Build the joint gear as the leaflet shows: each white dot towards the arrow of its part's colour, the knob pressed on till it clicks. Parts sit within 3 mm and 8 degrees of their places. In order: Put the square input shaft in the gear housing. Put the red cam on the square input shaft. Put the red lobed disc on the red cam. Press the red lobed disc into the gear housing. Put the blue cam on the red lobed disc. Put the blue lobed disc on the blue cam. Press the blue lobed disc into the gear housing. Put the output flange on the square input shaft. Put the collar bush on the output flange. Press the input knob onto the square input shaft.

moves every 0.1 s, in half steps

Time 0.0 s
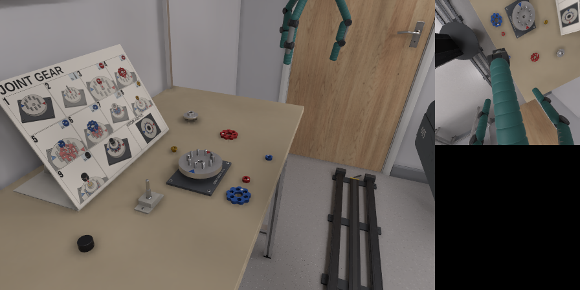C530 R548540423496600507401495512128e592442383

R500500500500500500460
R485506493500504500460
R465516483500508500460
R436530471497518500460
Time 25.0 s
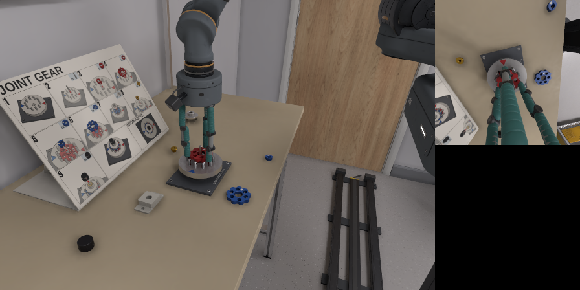C530 R492597414502600503599498513051e528477407

R500500500500500500510
R500500500500500500509
hold
hold
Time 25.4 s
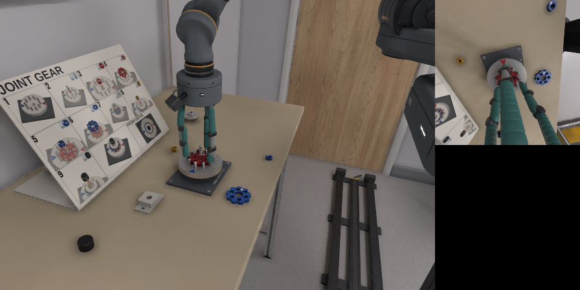C530 R492597414501600503599498513060e528477407

hold
hold
R500472500
R508444503500498500484
R537444514500494500500
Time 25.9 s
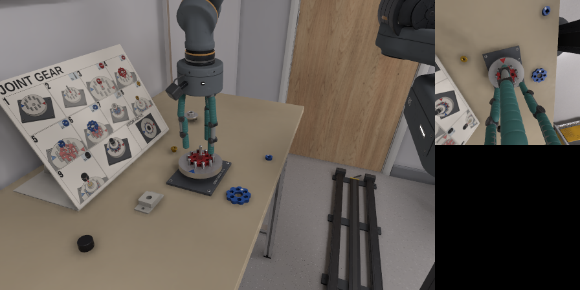C530 R493589414501600503599499515059e531473407

R572462527498490499500
R598492540497484500500
R610516547497480500500
R615528547498480499500
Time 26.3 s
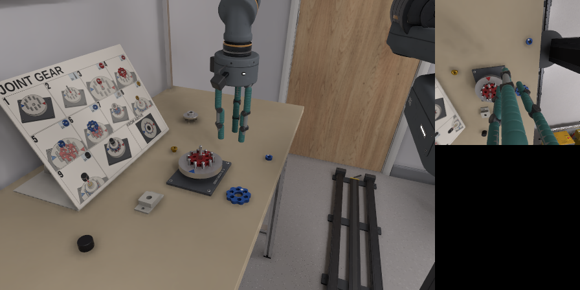C530 R515589423500600502596499527044e544465413

R616530546498480499500
R610538544498482499500
R598546540498484499500
R565552524498488499500
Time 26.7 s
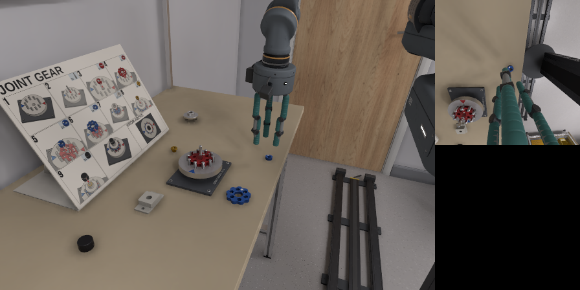C530 R537598432500600500592500540044e554467424

R530550510
R508532503
hold
R500500500500500500500
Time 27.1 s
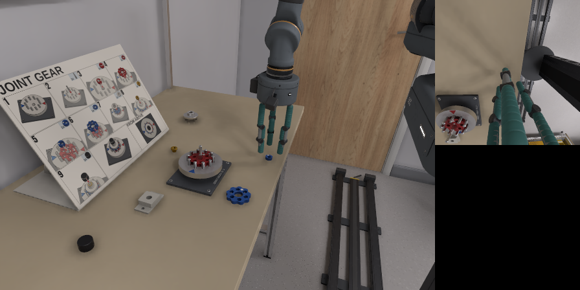C530 R539604433500600500591500541044e552472427

hold
hold
R499514502500506500490
R499530504500512500500
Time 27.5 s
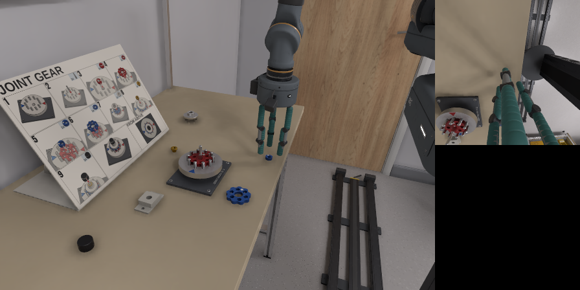C530 R539606433500600500592500538043e552473427

R499536504500512500500
R499532502
R500518500500502500500
hold
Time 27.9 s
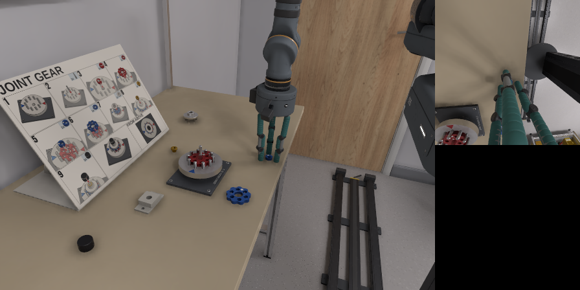C530 R539611433500600500594500534034e549479429

hold
R500500500500500500482
hold
hold
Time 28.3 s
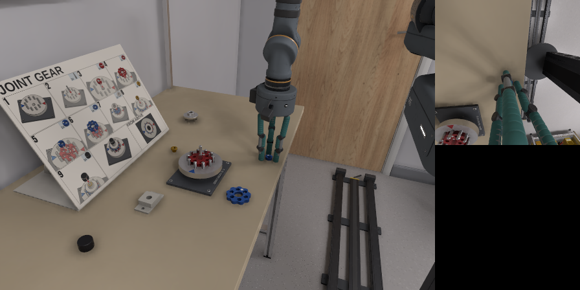C530 R539611433500600500594500534028e549479429

hold
hold
hold
hold
R500500500500500500497
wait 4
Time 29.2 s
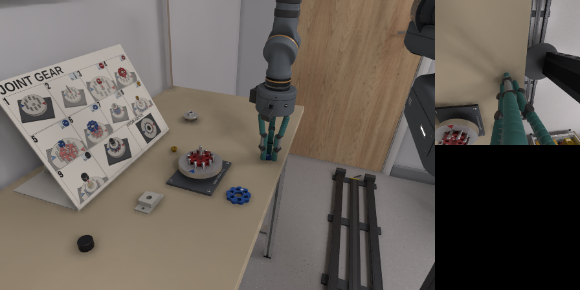C530 R539611433500600500594500534019e549479429

R498472499500496500500e530480487
R491444496500486500500e540456478
R471436485499456502500e519456475
R450446477499424502500
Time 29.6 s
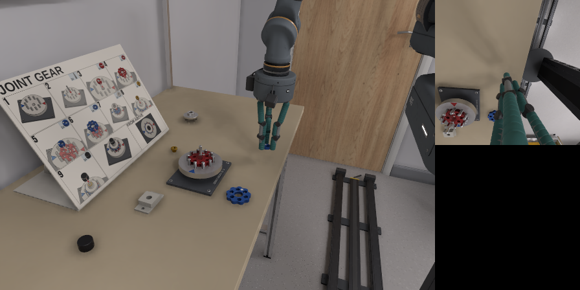C530 R535600431499600500583501555019e554472425

R437464474500412500500
R438474475500410500500
R445480476498410499500
R449480478500410500500
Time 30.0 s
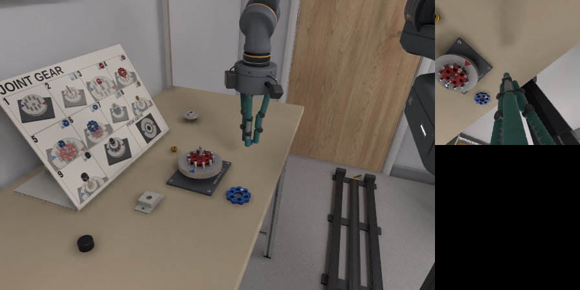C530 R522594426500600499529500596019e550469419

R450482480500410500500
R450484480500412500500
R449484478500412500500
R449482478499410502500
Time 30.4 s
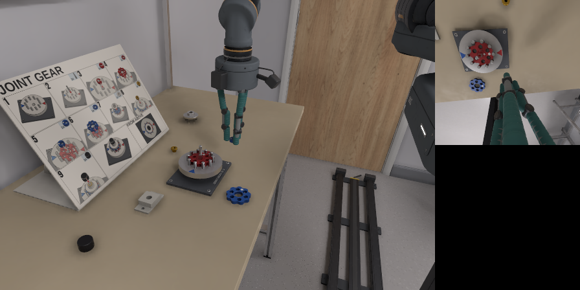C530 R511590421501600500462500593019e544468415

R447480477499410502500
R445480476500410500500
R438480473502410501500
R433484472500414503500
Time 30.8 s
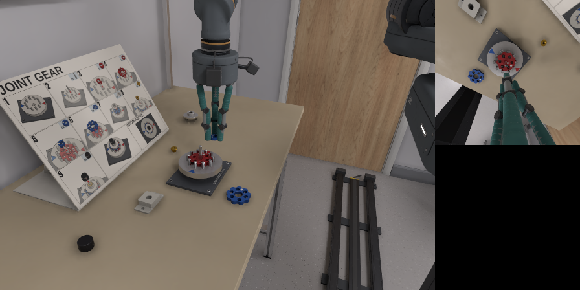C530 R498586416500600500412500548019e539469410

R446502479500438500500
R464520485500462500500
R482518494
R494506498500496503500
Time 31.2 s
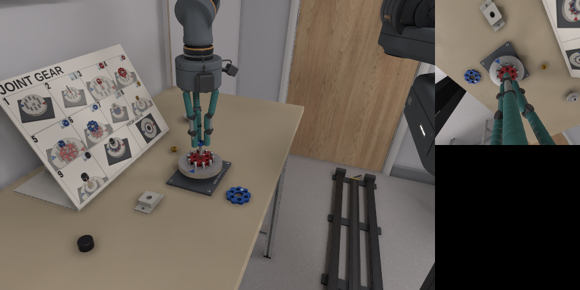C530 R491588413501600500403501525019e532473408

hold
hold
R502500501500500500500
R502502501500494500500
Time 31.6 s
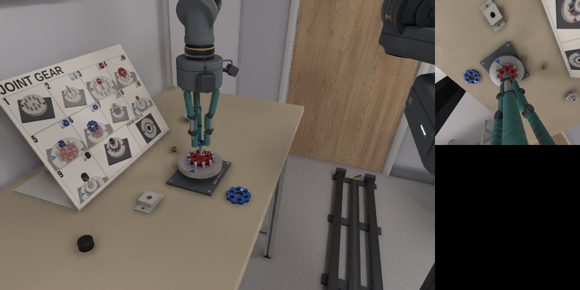C530 R491588413500600500403500524019e533473407

R503504502500488500500
R502506501
R500508500
R500510500
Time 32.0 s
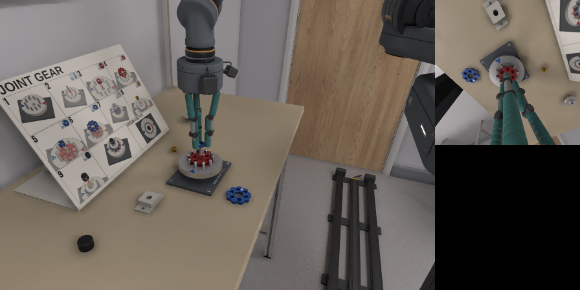C530 R492590413500600500402500519019e532473408

R500510500
R500510500
R500510500e502512501
R500510500
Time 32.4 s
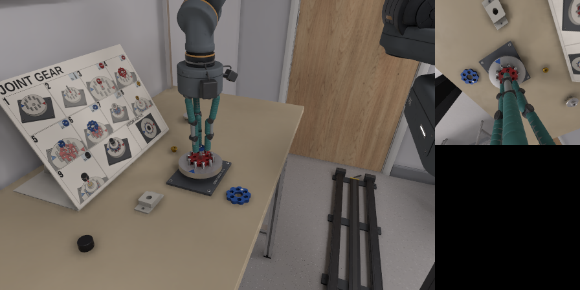C530 R492592413500600500402500519019e532475408

R500510500
R500510500
R500510500
R500510500
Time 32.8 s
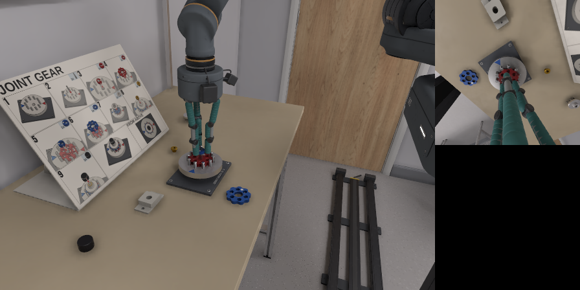C530 R492594413500600500402500519019e531477408

R500508500
R500506500
R500506500
R500506500
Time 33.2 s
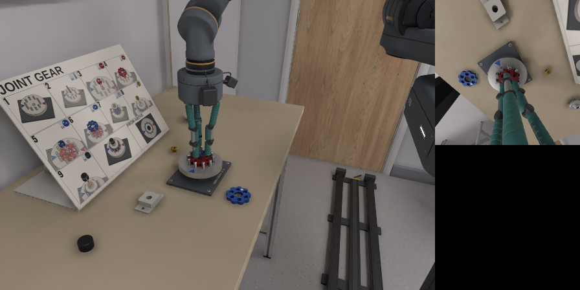C530 R492596413500600500402500519019e531478408

R500506500
R500508500500502500500
R500510500500506500500
R500510500500508500500
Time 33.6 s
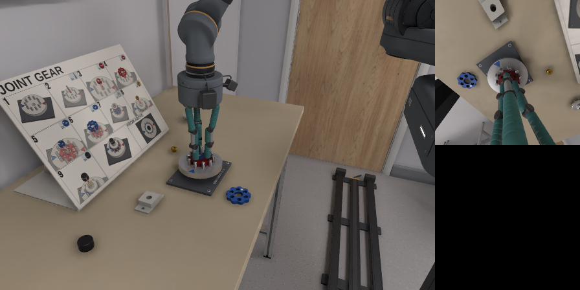C530 R492598413500600500402500522019e530479408

R500508500500508500506
R500506500
hold
hold
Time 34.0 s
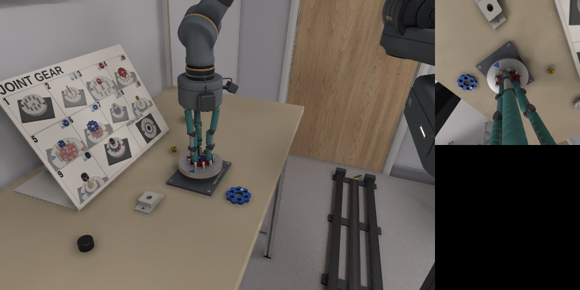C530 R492599413500600500403500525025e529480408

hold
hold
R500468500
R502436497500500500540
R515426487500502500540
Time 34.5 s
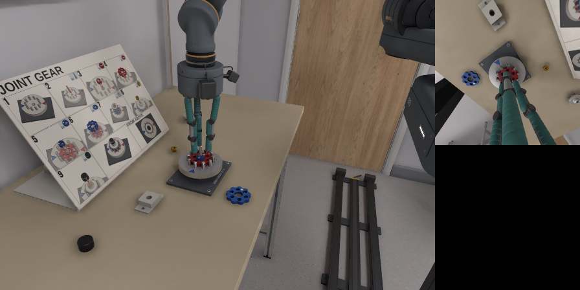C530 R492590413500600500403500525026e532475408

R533440470501504498540
R557484445501508498540
R577532425498510499540
R581560421498510499534
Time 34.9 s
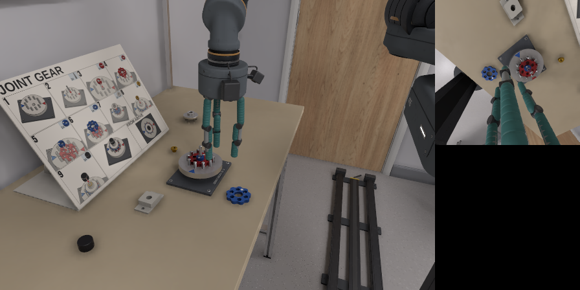C530 R505590400499600500405499530057e539467401

R573568430501510498500e501528453
R550568455501508498500
R523560480498504499500
R506536495
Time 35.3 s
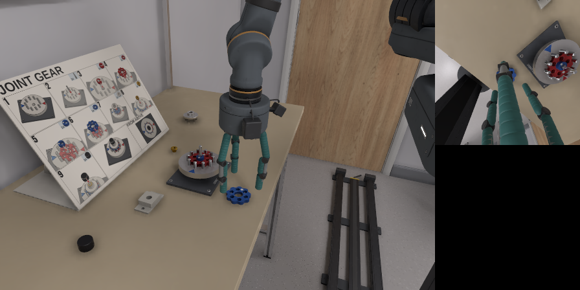C530 R514604391500600501406500535078e537474394

hold
hold
hold
R501514498500498500488
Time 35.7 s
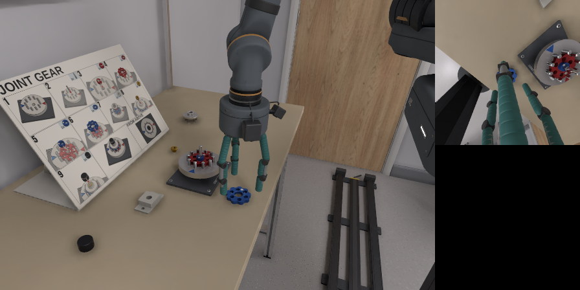C530 R514604391500600500406500535078e537475394

R502528497500496500500
R502530497
R501526498499498502500
R498516499
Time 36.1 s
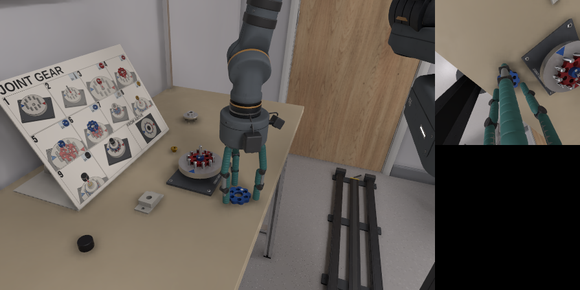C530 R515611390500600500406500533066e534480393

hold
hold
R500498500500500500482
hold
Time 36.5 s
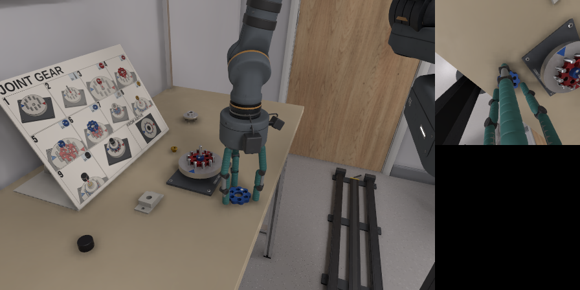C530 R515610390500600500406500533065e534481393

hold
hold
hold
hold
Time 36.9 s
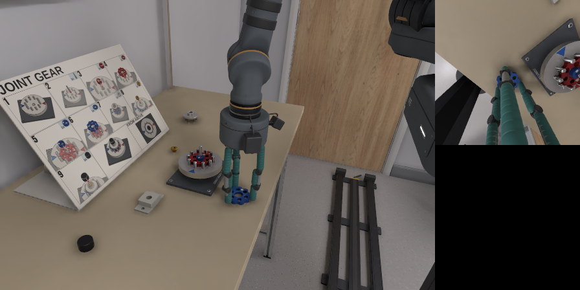C530 R515610390500600500406500533051e534481393

hold
hold
R500474500500506500500
R499448502500516500500
R498440503500546497500
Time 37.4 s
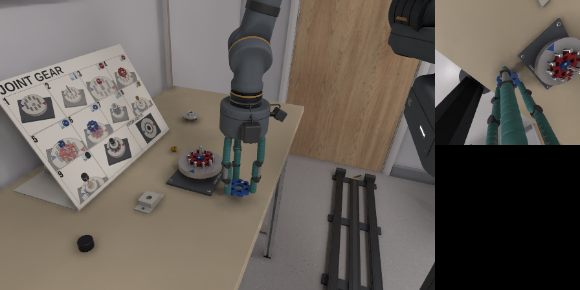C530 R514603391499600500409500542051e537476394

R494444505500574497500
R487454513498586499500
R480466520500590500500e515484517
R476474522501590498500
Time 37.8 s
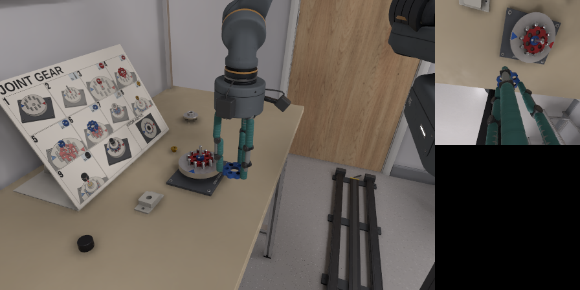C530 R511594394500600500455500589051e541469396

R477478523500588500500
R475482523500590500500
R475486523500588500500
R475486523500588500500
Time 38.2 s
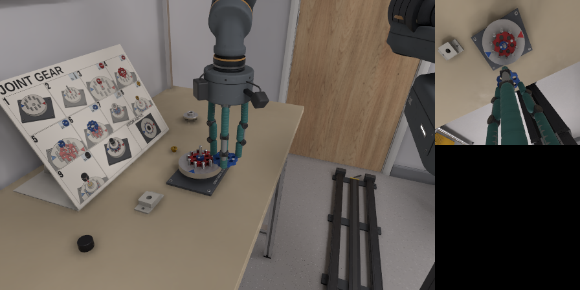C530 R506590399500600499521500598051e540468400

R475486523500590500500
R475486523500588500500
R475486523500588500500
R473484525500588500500e497502513
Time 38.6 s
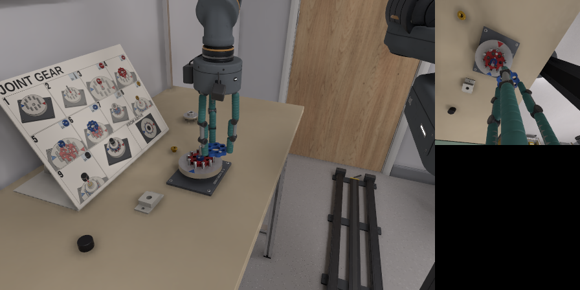C530 R500586404500600499578501562051e539468403

R472482527501590498500e497506513
R470484530501590498500
R469490531502586501500
R472516527502574501500
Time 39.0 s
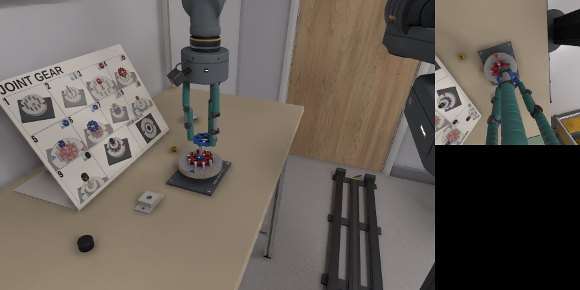C530 R493584411500600500600500501051e537469406

R477538520502558501500
R486552512502532501500
R495550504
R502532501
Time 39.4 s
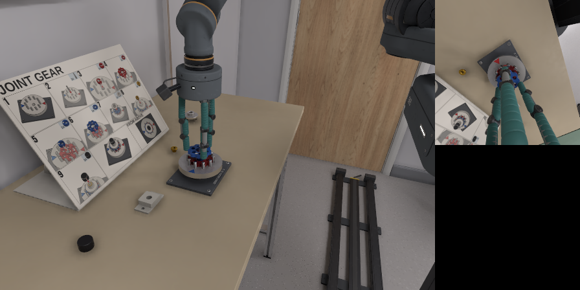C530 R491595413500600500598500480051e531477408

R503510500499500502500
hold
R500500500500500500500
hold
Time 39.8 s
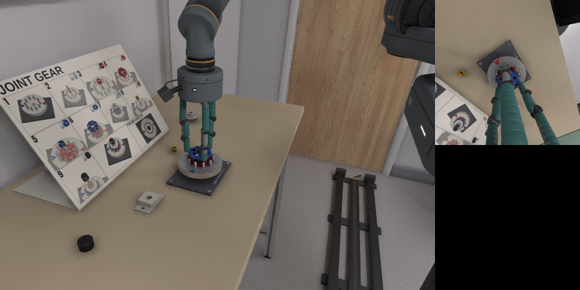C530 R491595413500600500598500480051e531477408

hold
hold
R501502498502502497500
R500504497505502494500
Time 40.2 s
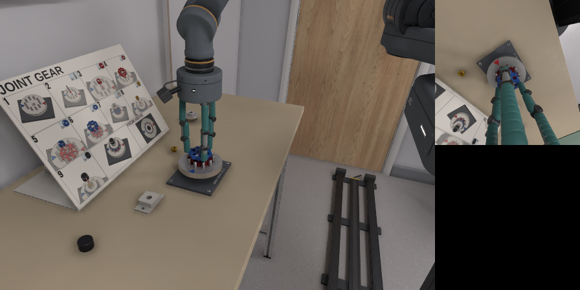C530 R491595413501600501598499479051e531478408

R498506499
hold
R502502501
R502504501500500500500
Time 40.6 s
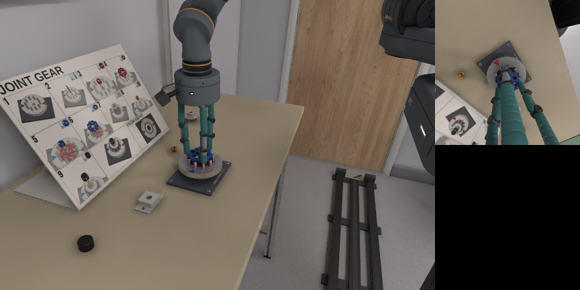C530 R491596413502600502598498479051e529479407

hold
R498504499
hold
hold
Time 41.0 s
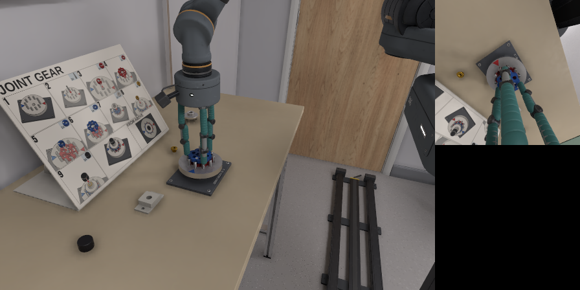C530 R491597413502600502598498479051e529479407

hold
R500502500500500500510
R500500500500500500508
hold
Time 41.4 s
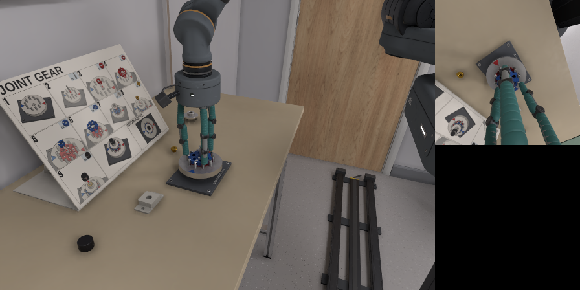C530 R491597413502600502598498479060e529479407

hold
hold
hold
R500476500
R500452500500500500490
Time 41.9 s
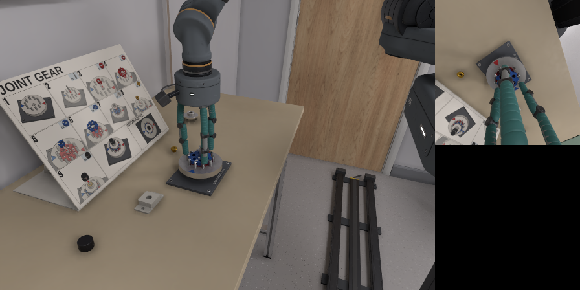C530 R491595413502600502598498479060e530478407

R500444500
R501452498
R500474500
R500492500
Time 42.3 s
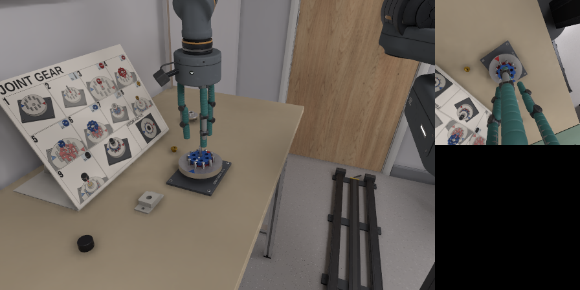C530 R491585413502600502598498479049e533471406

R500500500
hold
hold
B500494500
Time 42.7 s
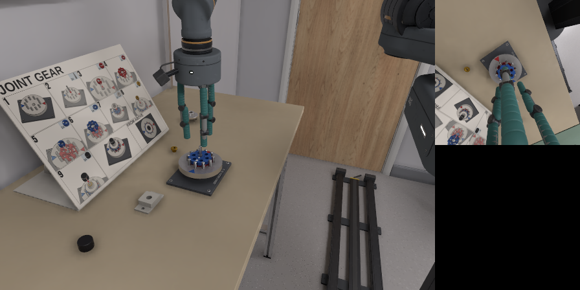C530 R491585413502600502598498479049e533471406

B500482500
B500469500
B500458500
B500450500
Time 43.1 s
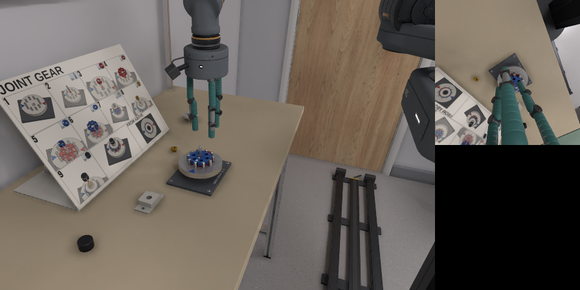C530 R497585427503600503598498479049e538471417

B500443500
B501438500
B501437500
B499439500
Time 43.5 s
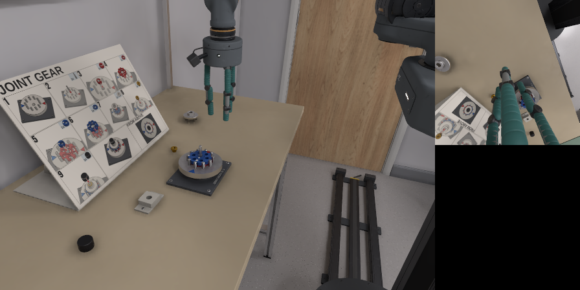C530 R507585452503600502598498479049e547471442

B500443500
B501449500
B500458500
B500469500
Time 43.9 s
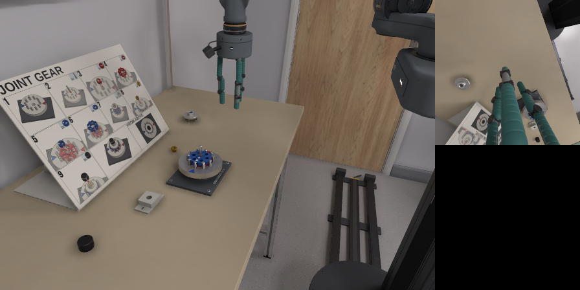C530 R515585472502600502598498479049e556471463

B500480500
R499500494501500498500
R498500496
hold
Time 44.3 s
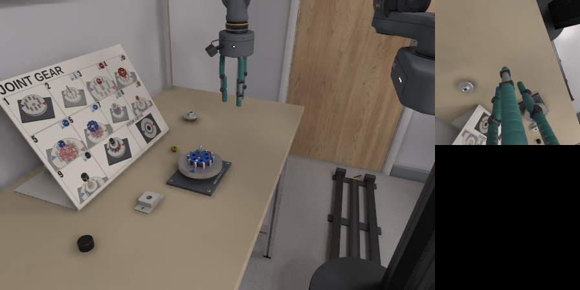C530 R516585474503600502598497479049e558471468

hold
hold
hold
hold
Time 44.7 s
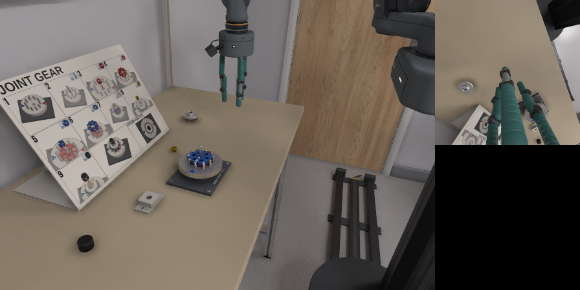C530 R516585475503600502598498479049e558471468

hold
hold
hold
R479500511508494499500
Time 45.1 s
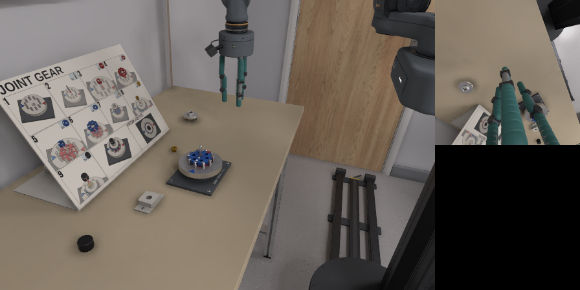C530 R516585475503600503598498479049e558471468

R456498524518486496500
R436500534532478491500
R427500543544470488500
R424498543548468486500
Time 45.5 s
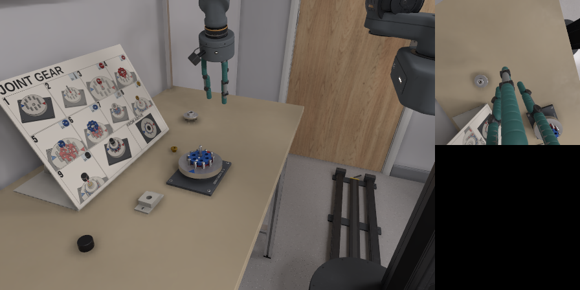C530 R502584483507596528600493497050e547478461

R427500543548468484500
R430514542549470482500
R432530539545472481500
R455540526534480486500
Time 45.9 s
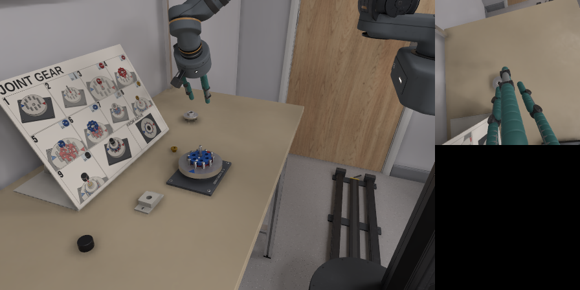C530 R488589491511581558597478512049e532496449

R480542513520490493500
R494524505
hold
R497500500502498501500
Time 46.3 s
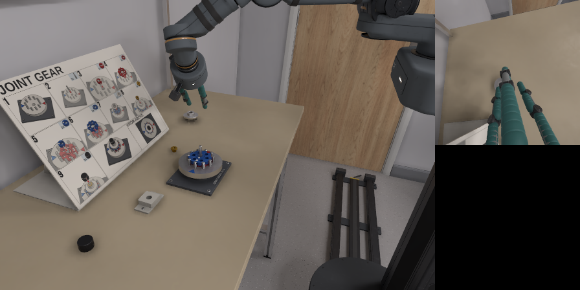C530 R486593492511577563596475513049e528505445

hold
hold
R499500502
R498500503
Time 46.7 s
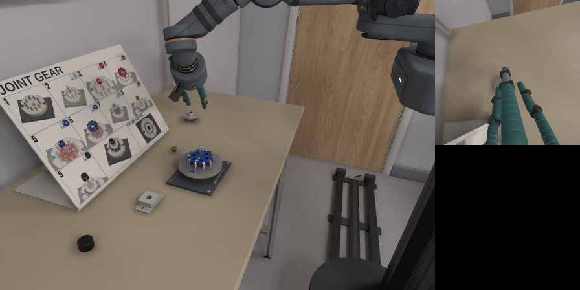C530 R486593493511576564596475514049e528505445

hold
R500502500500498500500
hold
hold
